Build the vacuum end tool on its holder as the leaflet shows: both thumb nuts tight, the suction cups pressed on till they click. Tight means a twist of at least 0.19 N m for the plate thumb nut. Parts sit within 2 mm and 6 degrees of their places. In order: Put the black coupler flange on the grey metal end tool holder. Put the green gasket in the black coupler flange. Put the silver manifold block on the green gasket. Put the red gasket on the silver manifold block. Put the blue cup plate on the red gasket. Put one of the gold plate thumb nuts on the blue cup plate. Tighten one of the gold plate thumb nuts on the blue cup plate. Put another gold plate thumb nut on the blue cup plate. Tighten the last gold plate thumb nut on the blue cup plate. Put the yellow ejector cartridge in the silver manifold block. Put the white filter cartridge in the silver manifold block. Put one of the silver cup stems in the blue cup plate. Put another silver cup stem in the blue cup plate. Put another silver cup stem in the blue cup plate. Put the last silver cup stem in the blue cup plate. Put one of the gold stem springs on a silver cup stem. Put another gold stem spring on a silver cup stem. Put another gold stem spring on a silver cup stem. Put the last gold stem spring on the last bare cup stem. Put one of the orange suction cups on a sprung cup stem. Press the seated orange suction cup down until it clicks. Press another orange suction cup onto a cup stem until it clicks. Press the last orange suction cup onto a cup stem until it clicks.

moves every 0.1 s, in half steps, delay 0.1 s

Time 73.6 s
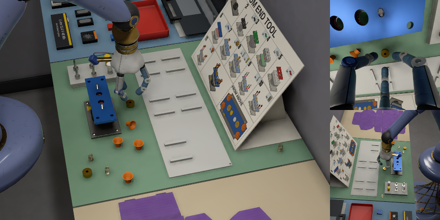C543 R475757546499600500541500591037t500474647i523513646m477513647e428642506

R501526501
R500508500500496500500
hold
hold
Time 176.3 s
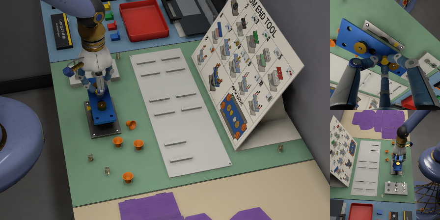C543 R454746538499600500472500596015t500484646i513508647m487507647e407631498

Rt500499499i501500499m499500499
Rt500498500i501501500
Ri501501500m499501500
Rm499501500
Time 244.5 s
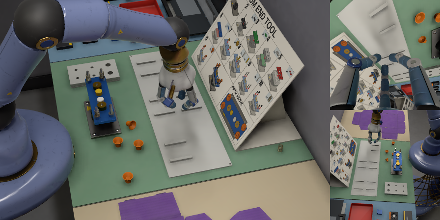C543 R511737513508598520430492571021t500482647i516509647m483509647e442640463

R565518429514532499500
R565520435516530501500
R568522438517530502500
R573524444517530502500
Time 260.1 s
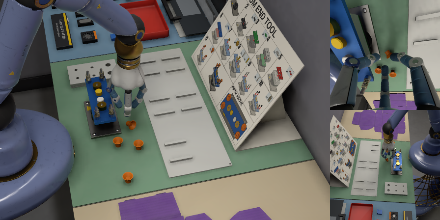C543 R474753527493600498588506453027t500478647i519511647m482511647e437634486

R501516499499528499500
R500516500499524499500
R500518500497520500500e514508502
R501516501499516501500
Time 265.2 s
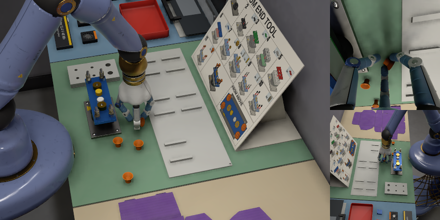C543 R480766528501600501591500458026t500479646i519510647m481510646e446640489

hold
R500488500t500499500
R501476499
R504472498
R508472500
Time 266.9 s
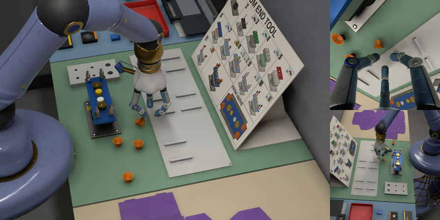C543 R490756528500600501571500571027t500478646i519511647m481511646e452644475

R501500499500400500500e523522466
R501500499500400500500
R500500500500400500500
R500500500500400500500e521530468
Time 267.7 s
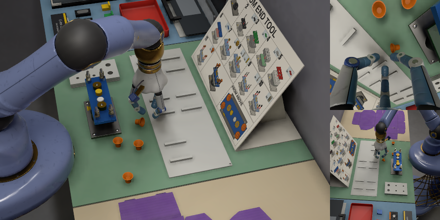C543 R490756528499600500437499577027t500478646i519511647m481511646e460654463

R501500499500442500500
hold
hold
hold
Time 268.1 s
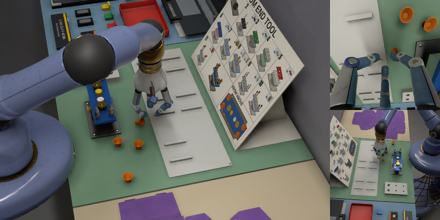C543 R490756528499600500409499542027t500478646i519511647m481511646e463658459

hold
Rt500491503i507505502m492504503
Rt500473506i524514505m476514506
Rt500453503i541524503m459524503
Rt500453498i544526498m456526498
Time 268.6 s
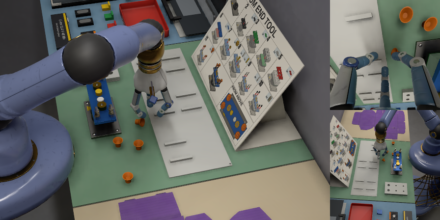C543 R490756527499600500409499542059t500461651i532518651m468518651e463658459

Rt500468496i532518495m468518495
Rt500483496
hold
hold
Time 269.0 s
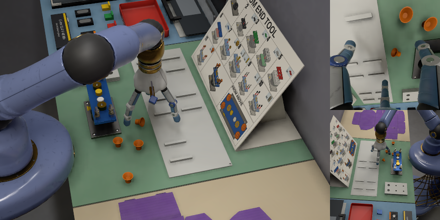C543 R490756527499600500409499542142t500420648i570540647m430540648e463658459

Rm499501499
R499496501t500505499i498499499m502499499
R497476500t500511500i493496500m507496500
R494458500t500511500i490495500m510495500
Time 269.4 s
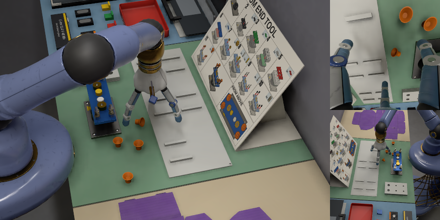C543 R490756528499600500409499542142t500420647i570540647m430540647e462658459

R484470499t500510500i490495500m510495500
R476496497t500507499i491495499m509495499
R471526496t500505499i491495499m509495499
R471548496t500504500i491494500m509494500
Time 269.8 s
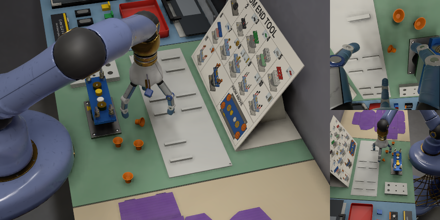C543 R487750527499600500409500542118t500433647i558534647m442534647e459654458

R481552497t500505500i490494500m510494500e517518505
R491544498t500507500i489494500m511494500e519520503
R496526499t500508500i490494500m510494500
Rt500508500i490494497m510494497
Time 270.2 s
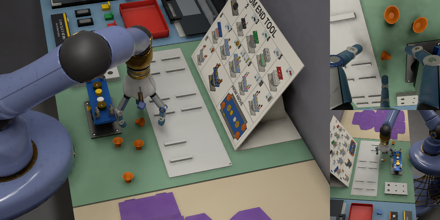C543 R482762526499600500409499542093t500441646i545526646m455526647e462658460

Rt500508500i490494493m510494493
Rt500508500i490494490m510494490
Rt500508500i489494489m511494489
Rt500511495i490494492m510494492
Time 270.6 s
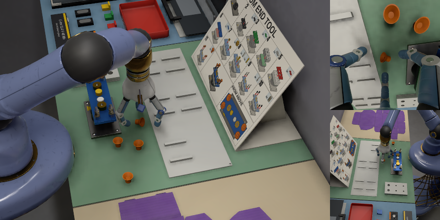C543 R482762527499600500409499542066t500451647i532518639m468518639e462658459

Rt500512491i490494496m510494496
Rt500512488i492495498m508495498
Rt500512490
Rt500510494
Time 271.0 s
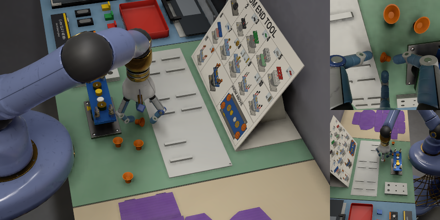C543 R482762527499600500409499542039t500466636i521512633m479512633e462657459

Rt500507498
Rt500505499i499500500m501500500
Rt500505500
Rt500499499i498499499m502499499
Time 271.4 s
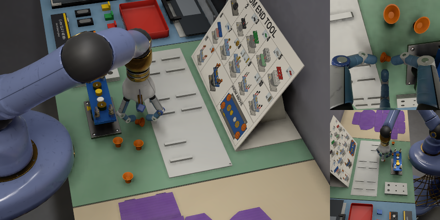C543 R482762527499600500409499542031t500474633i519511632m481511632e462657459

R501512499500498500500t500501500i500500501m500500501
R504530498500494500500t500502499i497498499m503498499
R503536500t500505499i496498498m504498498
R500530500t500502500i501500500m499500500
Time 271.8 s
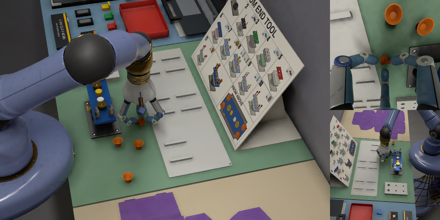C543 R483765526499600500408499540028t500476632i518511632m482511632e464659460

R499520499i502501501m498501501
Rt500499501
hold
Rt500501500i499500500m501500500
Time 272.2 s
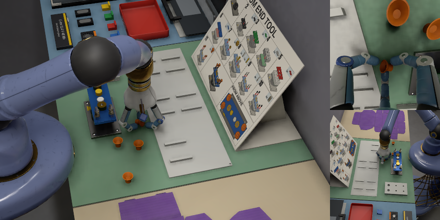C543 R483770526499600500408499540027t500478632i518510632m482511632e466661461

Rt500507500i494497500m506497500
Rt500508500i493496500m507496500
Rt500502499i497498498m503498498
Rt500501500i499499500m502499500
Rt500503500m500501500
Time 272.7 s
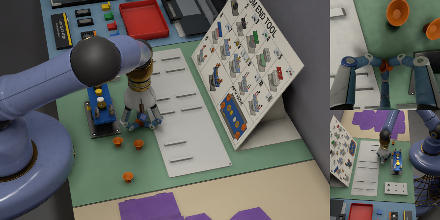C543 R483770526499600500408499540015t500485632i514508633m486508633e466661461

Rt500503501i501501501
Rt500504500
Rt500500499i498499499m502499499
Rt500501498i494497497m505497497
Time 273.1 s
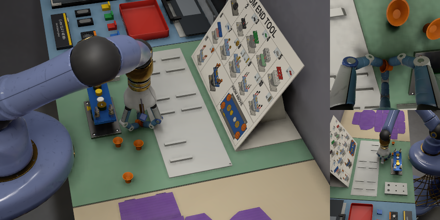C543 R483770526499600500408499540015t500487633i515508633m486509633e466661461

hold
Rt500502499m505497497
hold
hold
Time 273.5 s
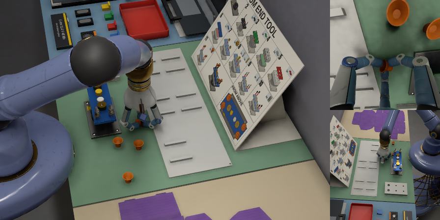C543 R483770526499600500408499540012t500487631i513507632m487507632e466661461

hold
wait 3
Rm505499498
R500498500
R500488500
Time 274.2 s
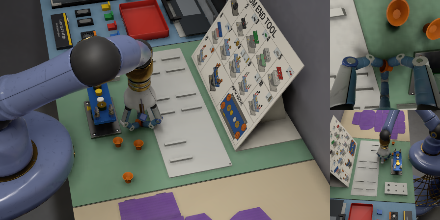C543 R483770526499600500408499540012t500487631i513507632m487507632e466661461

R500478500
R500474500
R500474500
R500474500
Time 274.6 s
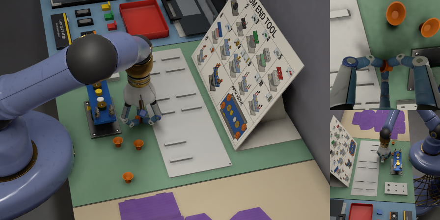C543 R483766526499600500408499540012t500487632i513507632m487507632e464659460

R500476500
R500486500
hold
hold
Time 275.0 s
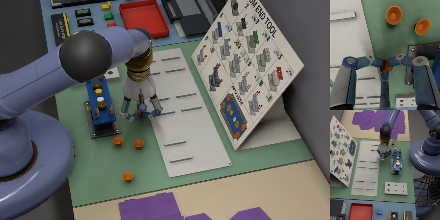C543 R483761526499600500408499540012t500487632i513507632m487507632e461657460

R500480500497500494500e487486502
R499458501494500486500e472466510
R493452505491500478500e459450527
R488454508486502471500e449440543
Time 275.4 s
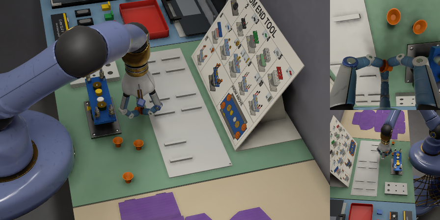C543 R483756526504600498408505540012t500487632i513507632m487507632e458653460

R482454511484502467500
R478454515484502467500
R474458520484502467500
R470464521484502467500
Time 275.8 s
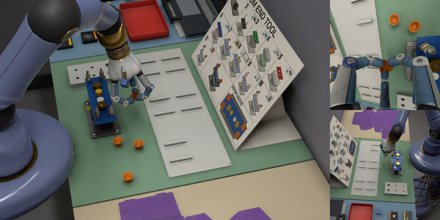C543 R480746528528595487413531539012t500487632i513507632m487507632e446640472

R466466523484500467500
R464468524484500467500
R461474524487502467500
R460478526486502465500
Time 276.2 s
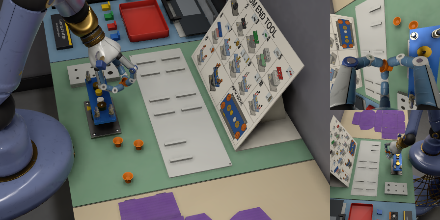C543 R473738533552582476425557534012t500487631i513507632m487507632e436634486

R460482526484502467500
R459486527484502467500
R459486527484500467500
R457486529484500467500
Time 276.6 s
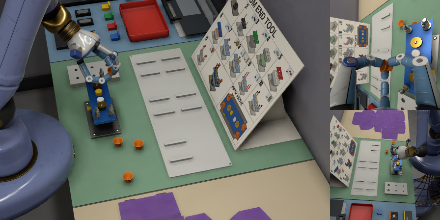C543 R465733539571563467444578528012t500487631i513507632m487507632e437637503

R457488529486502465500
R459490530486502465500e476542600
R459496527484502467500e453538595
R459502524484500467500e442540590
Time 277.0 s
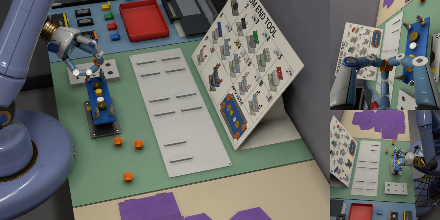C543 R455729546585535461469593518012t500487631i513507632m487507632e432648529

R467514521489500474500e449540576
R478526515494500483500e460538558
R490532507497500492500e468528541
R497530503e473516524
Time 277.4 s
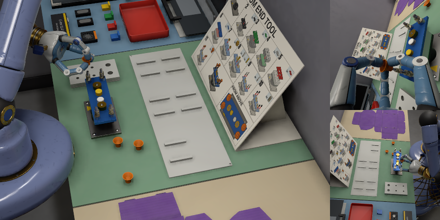C543 R449733550589517459486598511012t500488631i513507632m487507632e422655543

R500518500
hold
hold
hold
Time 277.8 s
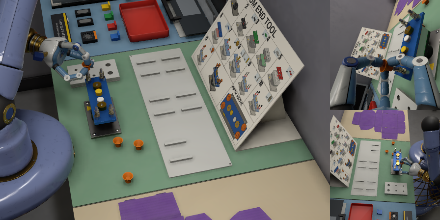C543 R449736550589516458487599511012t500487631i513507632m487507632e421656544

R501504499497502503500e496500502
R501508499496504504500e492500503
R500510497497504503500e490502505
R501508499499502501500i496499499e490502505
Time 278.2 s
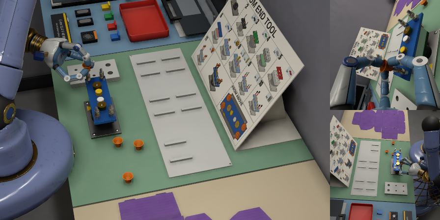C543 R449737550589517457485598509012t500488631i513507632m487507632e420656544

R500504500e493500502
hold
R501500499i496499498
hold
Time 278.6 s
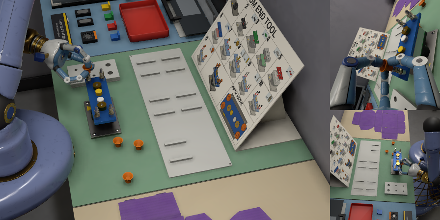C543 R449738550588518456485598509012t500487631i513507633m487507632e418657545

R500500500
hold
R500502500
R500504500e489500503
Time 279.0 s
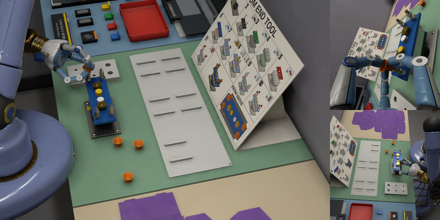C543 R449738549588518456485598509012t500488631i513507633m487507632e418657545

R499504501i498500499m503500499e486500503
Rt500499500i499500500m501500500
Ri501500500m499500500
Rt500498500i501501500m498501500
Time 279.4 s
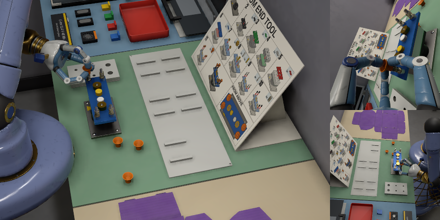C543 R449739550588518456485598509012t500487631i514507633m487507633e417657546

Rt500497500i502501500
Rt500497500i503502500m498502500
Rt500491501i507505500m493505500
Rt500488501i509506500m491506500
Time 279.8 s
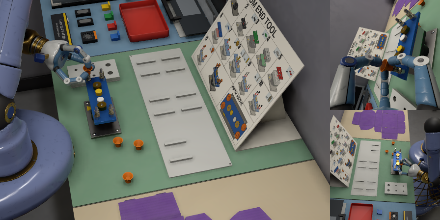C543 R449739550588518456485598509017t500484632i516508633m485508633e417657546

hold
hold
hold
hold
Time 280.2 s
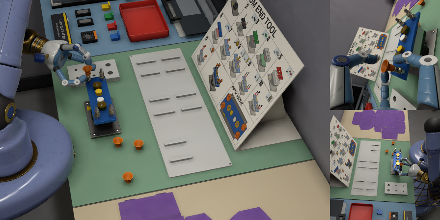C543 R449739550588518456485598509038t500473632i524513633m477514633e417657546

hold
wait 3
R500476500e485478486
R499456499501500501500e475458469
R500456497505500510500e484450453
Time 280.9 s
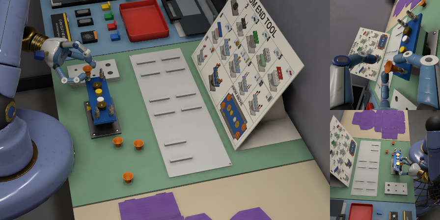C543 R449736550588518456484598509040t500472633i524514633m476514633e415655544

R504466498508500521500e497446441
R508470494513500528500
R508474491515500530500
R511476491517500532500
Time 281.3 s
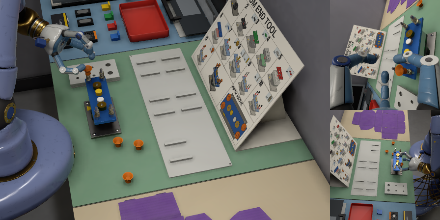C543 R449729549584536458468593516040t500472633i524514633m476514633e414643531

R514476491516502533500
R515478489516502533500
R515480487515500530500
R516482485515500530500
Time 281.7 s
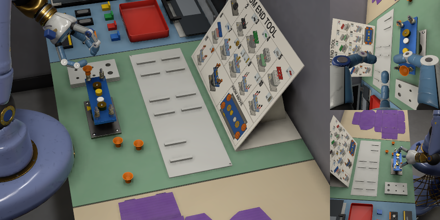C543 R452724546569563465444578528040t500472633i524514633m476514633e411630508

R516484485516500533500
R518484486516500533500
R518484486517500532500
R519486485517500532500
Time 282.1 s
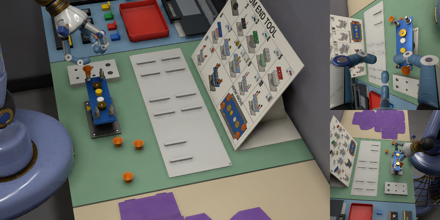C543 R456721544551582474427558537040t500472633i524514633m476514633e405627494

R519486485516500533500
R518486486516500533500
R518486486517500532500
R519488485515500530500
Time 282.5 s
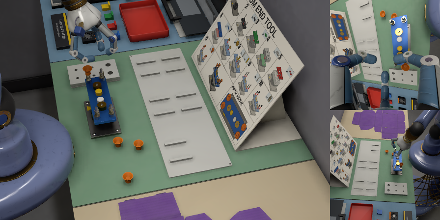C543 R459719541532593484417536542040t500472633i524514633m476514633e402626488

R521490484514500532500
R519492482514500532500
R518494484514500529500
R516500485512500522500
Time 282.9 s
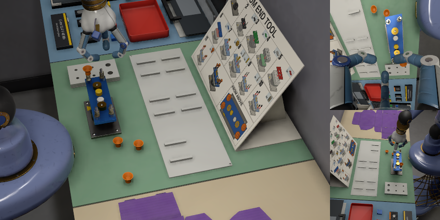C543 R462717538509599495411510545040t500472633i524514633m476514633e403626487

R516506488509500514500
R510504493
hold
hold
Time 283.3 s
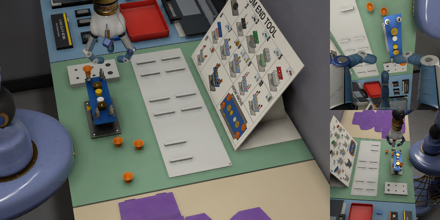C543 R465718536500600500411500545040t500472633i524514633m476514633e406626487

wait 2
Rt500498502i502501502m498501502
Rt500487510i511507510m488507510
Rt500468515i528517515m471517515
Rt500457512i538522512m462522512
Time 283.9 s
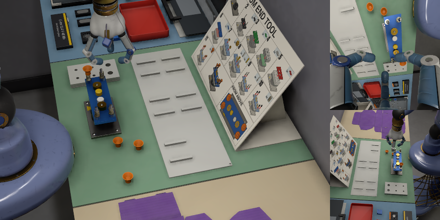C543 R465718536500600500411500545054t500465639i530517639m470518639e406626487

Rt500459504i535520504m465520504
Ri522513499m478513499
Ri510506498m490506498
hold
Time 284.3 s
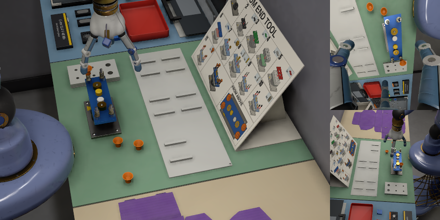C543 R465718536500600500411500545142t500420647i569540647m431540647e406626487

hold
R488496510499502501500t500508500i496497500m505497500
R475494521499504501500t500513500i491495500m509494500
R464504530500508500500t500512500i490494500m510494500
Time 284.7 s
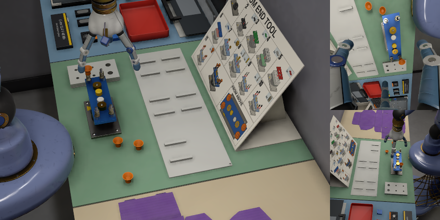C543 R463717537499600499411500546140t500423647i568539647m432539647e406626487

R458514534500510500500t500509499i491495499m509495499
R459520533500508500500t500506500i491495500m509495500
R462522530501508501500t500504500i491495500m510494500
R457532532501510501500t500505500i490494500m510494500
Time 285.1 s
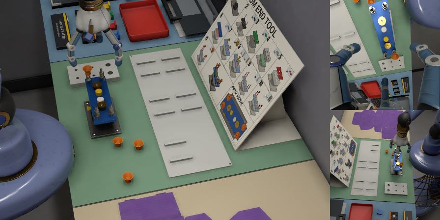C543 R454721545500600499415500552114t500435647i556532647m444532647e405626488

R453542533501510501500t500506500i491495500m510494500
R466544526500508500500t500507500i491495500m510494500
R484538512500504500500t500508500i490494500m510494500
R496522504t500508500i490494500m510494500
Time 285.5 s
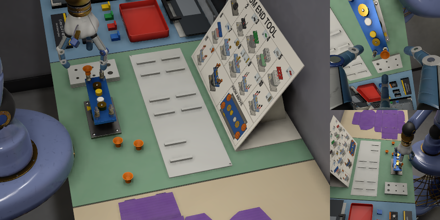C543 R446730551500600499418500558088t500443647i544525647m458524647e408627492

Rt500508500i490494500m510494500
R500500500t500508500i490494500m511494500
Rt500509500i489494500m511494500
Rt500512500i489494500m510494500
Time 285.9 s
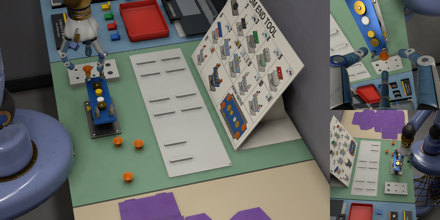C543 R446731551499600499418500558067t500452647i534519647m468518647e408627493

Rt500512500i495497500m505497500
Rt500512500i495497500m504498500
Rt500512500
Rt500502499i493496498m506497498
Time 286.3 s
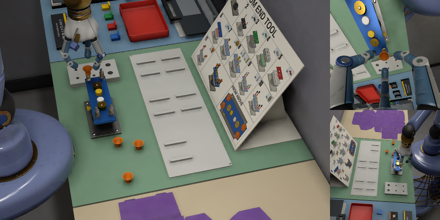C543 R446731551499600500418500558045t500466647i525515647m475514647e408627492

Rt500501500i499499500m501500500
R500508500t500501500i499499500m501500500
R501518499t500506499i496498499m503498499
R503522497t500501500i501501500m499500500
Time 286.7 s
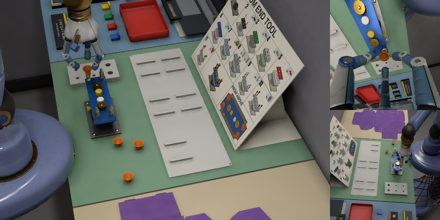C543 R446733551499600500418500558038t500470647i522513647m478513646e408627493

R503524497t500502500
R501526499501502499500
R503524500
R503516500
